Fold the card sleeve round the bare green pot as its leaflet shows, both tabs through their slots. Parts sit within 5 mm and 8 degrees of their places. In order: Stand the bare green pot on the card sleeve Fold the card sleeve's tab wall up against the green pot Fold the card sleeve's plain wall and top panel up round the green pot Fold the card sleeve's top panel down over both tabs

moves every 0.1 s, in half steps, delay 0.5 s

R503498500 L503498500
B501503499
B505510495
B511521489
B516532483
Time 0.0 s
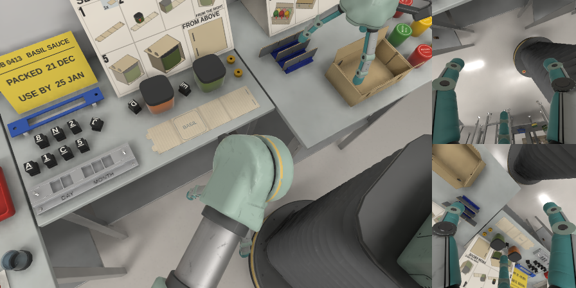C567 R572619357500600500428500431142t500418647i571541647m429541647e632579387 L514641277500600500572500569142t500582647i571459647m429459647e489595213

L490502495 B521541478
B526549474
B530556470
B532560467
B533563466
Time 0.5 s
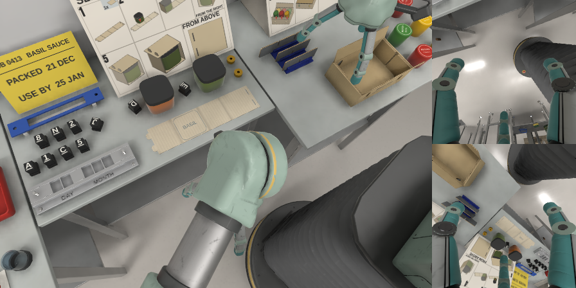C567 R570619357500600500426499432142t500418647i571541647m429541647e630579386 L511640279499600500574501567142t500582647i571459647m429459647e485595214

B533563466
B533563466
B531559468
B529555471
B525547475
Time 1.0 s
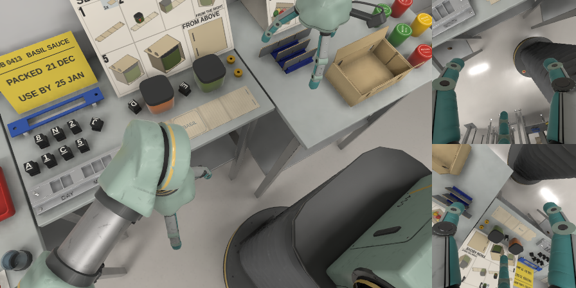C567 R549619354500600500420500440142t500418647i571541647m429541647e615579378 L483641282500600500580500560142t500582647i571459647m429459647e454595220

B521540479
B515530484
B509519489
B504508495
hold
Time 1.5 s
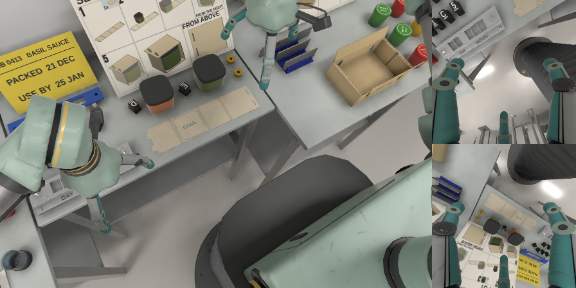C567 R527619354501600500414500449142t500418647i571541647m429541647e595579370 L453641289501600500586500551142t500582647i571459647m429459647e418595231

hold
hold
hold
hold
hold
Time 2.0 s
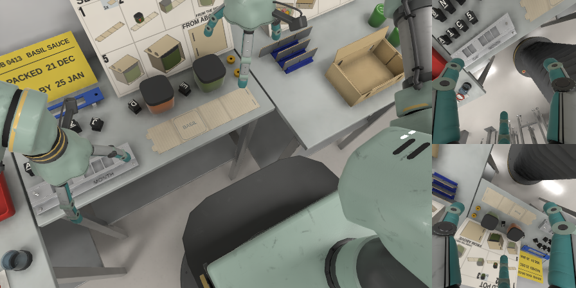C567 R520619354500600500412500453142t500418647i571541647m429541647e587579367 L443641293500600500588500547142t500582647i571459647m429459647e402594238

hold
hold
hold
R504498498
hold
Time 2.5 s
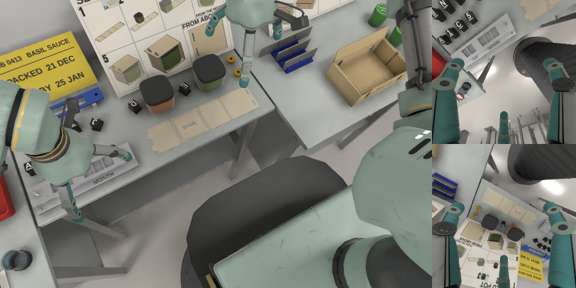C567 R520619354500600500412500453142t500418647i571541647m429541647e586579367 L443641293500600500588500547142t500582647i571459647m429459647e402595238

hold
R494518515500494500500t500505500i496498500m504498500 L500502510500488500500
R487540533500486500500 L500506524500476500500
R477568555500476500500t500504500i496498500m504498500 L499512540500464500500
R469584566500470500500t500503500i497498500m503498500 L497514551500456500500
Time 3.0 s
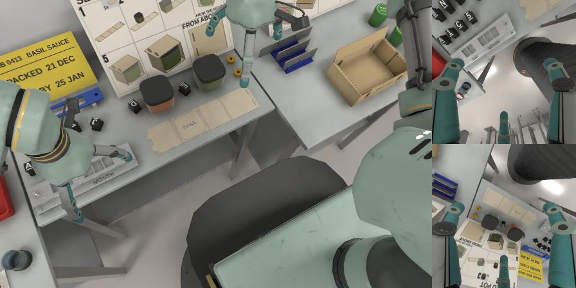C567 R520619354500600500412500453142t500418647i571541647m429541647e586579367 L444641293500600500588500547142t500582647i571459647m429459647e402595238

R466594574502468501500t500503500i497498500m503498500 L496516555500452500500
R465598576502466501500i499500500m501500500 L496516555500450500500
R465598576502466501500t500507502i489494503m511494503 L497516554502448501500
R464598574502466501500t500501500i499500500m501500500 L497516554502448501500
R465596576502466501500t500506502i491494502m509494502 L497516554502448501500
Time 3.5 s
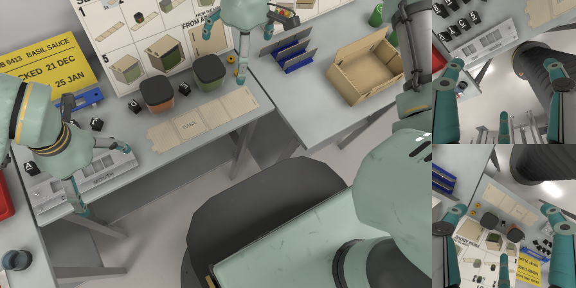C567 R517626360501600500416500446137t500423647i566538647m434538647e585582368 L443643297500600500581500558142t500582647i571459647m429459647e403595240

R466598574502466501500t500497499i504502498m496502498 L497516554500450500500
R467600570502468501500t500506501i493496501m507496501 L496516555500450500500
R470602562502472501500t500497498i506503498m494503498 L497516554500450500500
R481590543502482501500 L497514547501456503500
R491572520 L500510536502464501500
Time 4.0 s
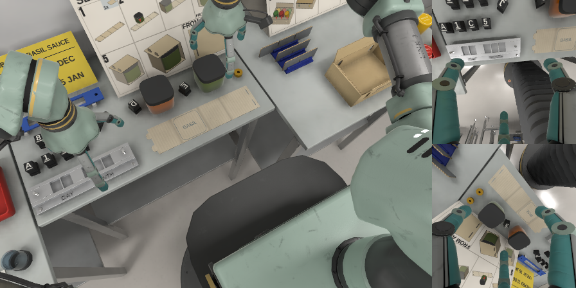C567 R509647375501600500431500427123t500429648i560535648m440535648e580592369 L442646309501600500556500583142t500582647i571459647m429459647e404599249

R499544504 L500504522502478501500
Rt500499500
hold
hold
hold
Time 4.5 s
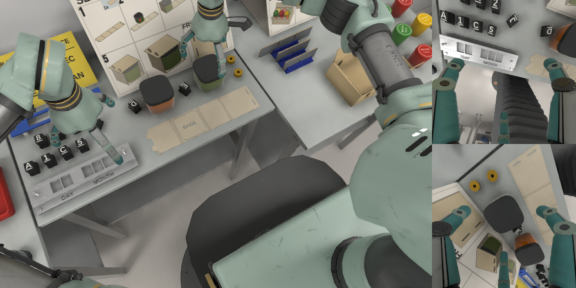C567 R503667388501600499447500415127t500428647i562535647m438535647e571603368 L441650320500600500525500597142t500582647i571459647m429459647e407602258

R503498499
L503498499
R504496498 L504496498
L506496499
R504494498
R504496498 L504496498
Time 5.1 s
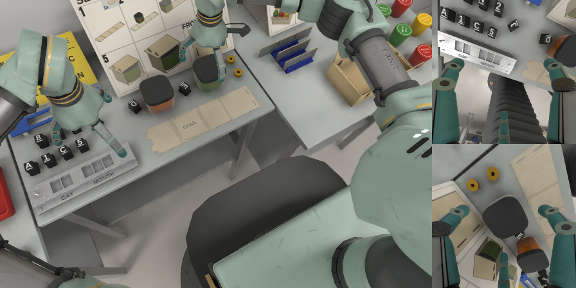C567 R503671389500600500447500415130t500427646i563536647m437536647e571607368 L440651322500600500518500598142t500582647i571459647m429459647e407603260

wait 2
R502518497t500505500i496498500m504498500
R502540497t500513500i490494500m510494500
R502554497i490495500m510494500
R503554499t500508500i490495500m510495500
R503540499t500504500i490494500m510495500
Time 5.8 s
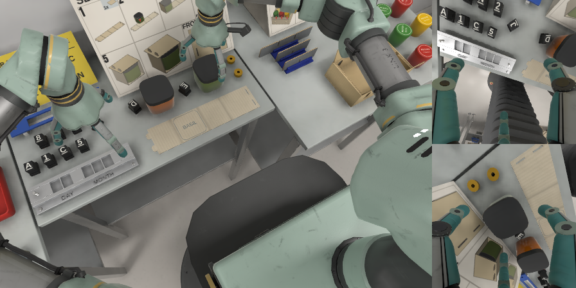C567 R503671389500600500447500415130t500427646i563536647m437536647e571607368 L441651322500600500518500598142t500582647i571459647m429459647e408603260

R503526499t500504500i490494500m510494500
R502512497t500505500i490494500m510494500
Rt500508500i500501500m499500500
Rt500509500i502501500m498502500
Rt500499500i496498500m504498500
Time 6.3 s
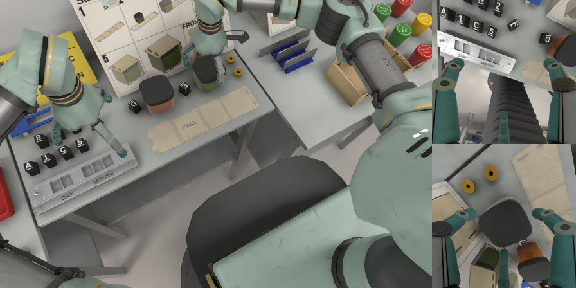C567 R503678388500600500447500415106t500439647i553531647m447530647e571611368 L441650322500600500518500598142t500582647i571459647m429459647e408603260

Rt500501500i488493499m512493499
Rt500506500i481489497m521488497
Rt500511500i481490497
Rt500511499
Rt500511499
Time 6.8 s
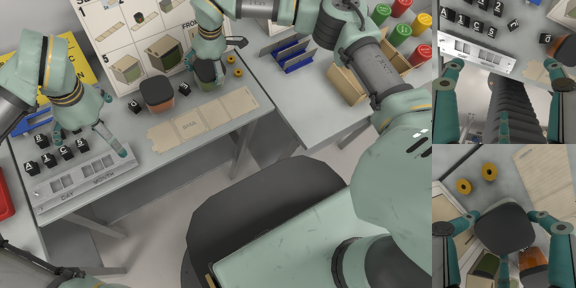C567 R503682388500600500447500415091t500447647i546527647m453527647e570614367 L441650322500600500518500598142t500582647i571459647m429459647e408603260

R501494498
Ri481492497
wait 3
Lt500502499i501499499m499499499
Lt500509496i508496496m492496496
Lt500518488i517491489m483490489
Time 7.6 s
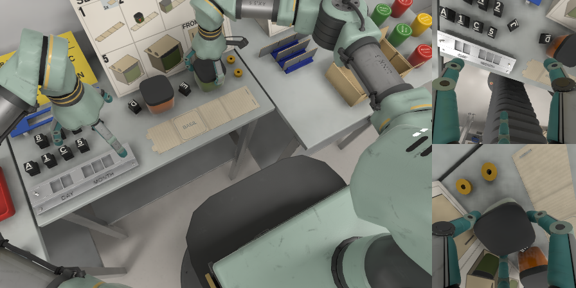C567 R503682388500600500447500415086t500447647i544524646m456524647e570614367 L441650322500600500518500598142t500582647i571459647m429459647e408603260

Lt500523484i521488485m479488485
Lt500518485i517490486m483490486
hold
hold
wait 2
R504470498 L503496499500488500500t500499501i499500501m501500501
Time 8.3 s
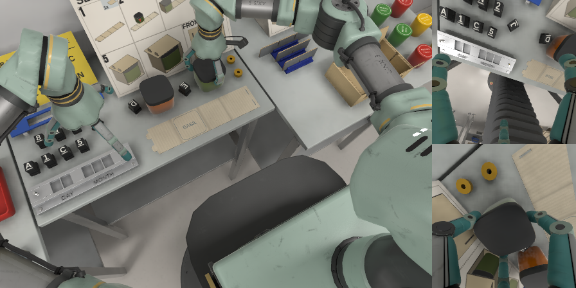C567 R503682388500600500447500415086t500447647i544524646m456524647e570614367 L441650322500600500518500598142t500603633i589449635m411449635e408603260

R503446492 L503496499500476500500t500493505i490505508m510505508
R502428472 L503496499500462500500t500497502i497502502m503502502
R501430442500498500500 L502498497499456502500t500493504i491505507m509505507
R499448412 L502498497499452502500t500482510i475514513m524514513
R498468392 L502498497500450500500t500497502i496502502m503502502
R499486381 L503498499500448500500t500505498i507496494m493496494
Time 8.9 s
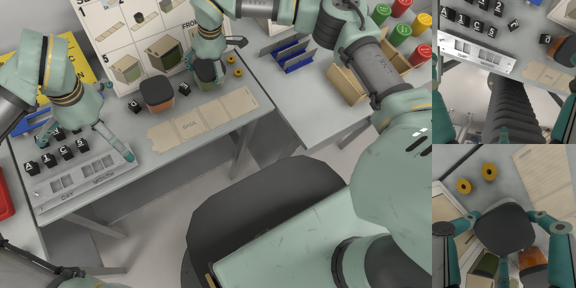C567 R503681388500600500447500415086t500447647i544524646m456524647e570613367 L441650322500600500515500599142t500608628i595445629m405445629e408603260

R496494378 L503498499500448500500t500510494i515492490m486492490
R484500382 L503498499500448500500t500505497e504522508
R466506390 L504498498500450500500
R441516409 L501498498500450500500
R426526430 L501498498500450500500
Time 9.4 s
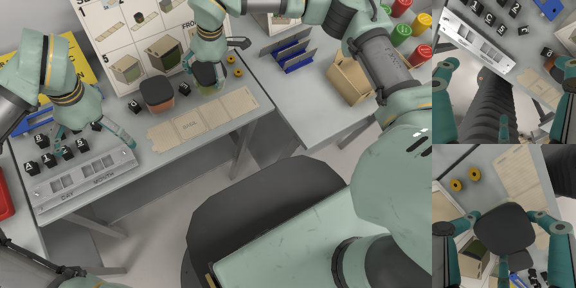C567 R503670375500600501448501415086t500447647i544524646m456524647e573607369 L441650322500600500483500599142t500596636i578455641m421454641e408605261

R436538459 L501496498500456500500
R463542480499500502500 L501496498500464500500
R488532492
L506496499499490502500
hold
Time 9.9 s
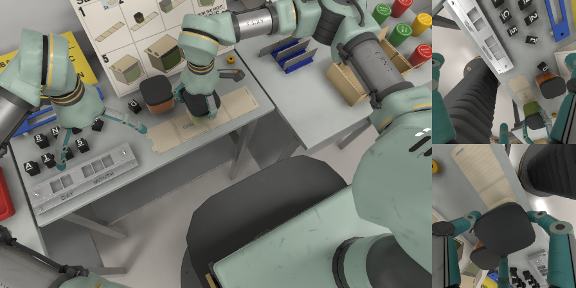C567 R496672353500600500448501415086t500447647i544524646m456524647e567610367 L441651322500600500449500586142t500604631i590448633m411448633e408608262

hold
hold
hold
hold
R502502497
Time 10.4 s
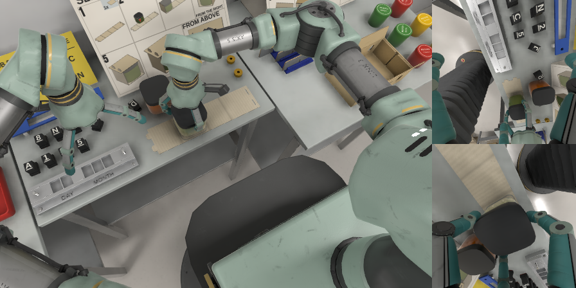C567 R490679349500600500448500415086t500447647i544524646m456524647e558615364 L441650322500600500433501575142t500604631i590448633m411448633e408609262

R502510497500498500500
R502514497
R502512497
hold
hold
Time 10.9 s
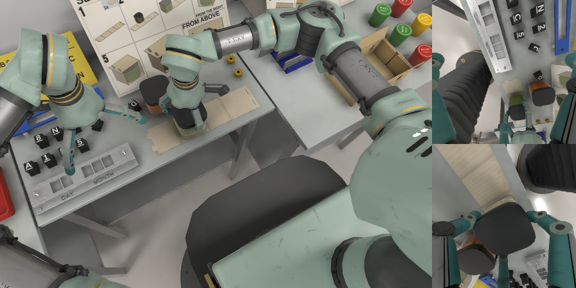C567 R489679349500600500448500415086t500447647i544524646m456524647e559615364 L440650322500600499434500575142t500604631i590448633m411448633e409609262

hold
hold
R503498499t500505500i490496499m510496499 L504502498501498503500
Rt500499500i500500501m500500501 L504508498
R503496499t500498500i501501500m499501500 L504518498498494506500
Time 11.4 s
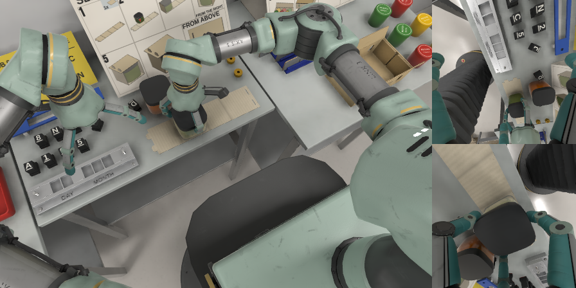C567 R489681349500600500448500414086t500447647i544524646m456524647e558617363 L440650322500600499434500575142t500604631i590448633m411448633e409609262

R504490498t500497500i502501500m498501500 L503528499496492509500e503498509
R504464498t500497500i503502500m497501500 L503538499495490514500e506492516
R509438501t500493500i508505500m493505500 L503546499496488517500
R531424514497508505500t500486500i515510499m485510499 L504552498495486518500
R562434530490516510500t500490500i511508499m489508499 L502558497494486520500e512506525
R595466548484526516500 L501562498493484522500e518510534
R616496560482532519500i501501500m499501500e658542521 L503564499491484523500e519506540
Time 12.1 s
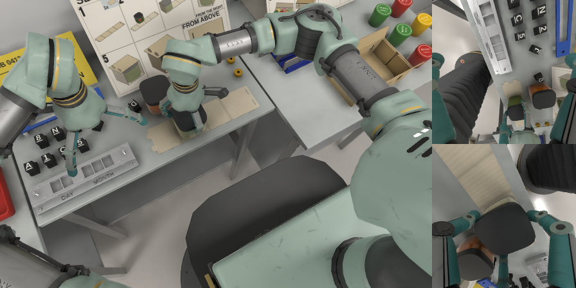C567 R489681349500600500448500414091t500444647i546525647m454525647e558617363 L440653322497600499432499573142t500604631i590448633m411448633e409610263

R627520565479534520500 L504564501491484523500e520508538
R631528567479536520500 L503564499493484522500e520502538
R632528566479536520500 L501560498494484520500e522500539
R630528565481536521500 L501556498495486518500e525506541
R630526565481536521500 L501548498494488515500e525508539
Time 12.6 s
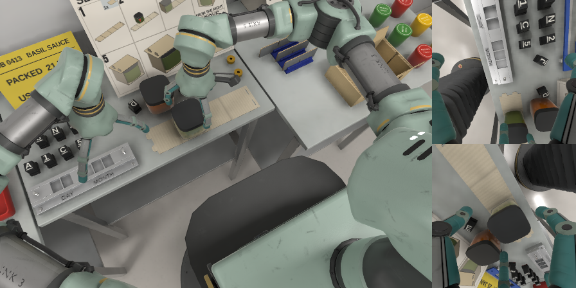C567 R496670352495600496443494418121t500432647i559534646m440534646e569612367 L440664321485599494426493566142t500604631i590448633m411448633e410610266

R626526564482534519500 L501540498495490514500e522506535
R608522554484530516500 L501530498498492511500e518504527
R583518542488522514500 L501520498499494509500e514498522
R547508523493514507500 L499510497
R522502510
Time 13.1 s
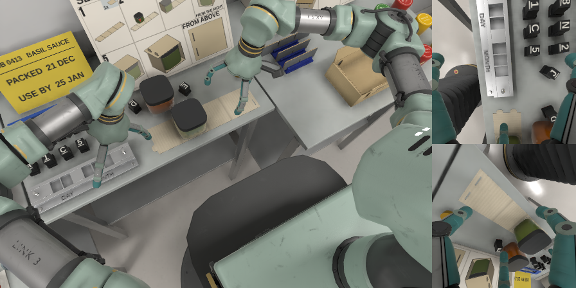C567 R522675366479597485427474437121t500432647i559534647m440534647e604622366 L440678321472595486420485558142t500604631i590448633m411448633e415611274

L498500496500500500500
R499498497500500500500
L499498497
hold
hold
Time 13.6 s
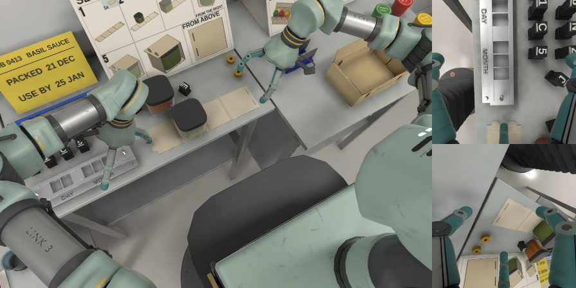C567 R542680377465592481420460455121t500432647i559534647m440534647e627626358 L440684321465592482418480554142t500604631i590448633m411448633e418611279

hold
R498498496 L498498496
hold
hold
hold
hold
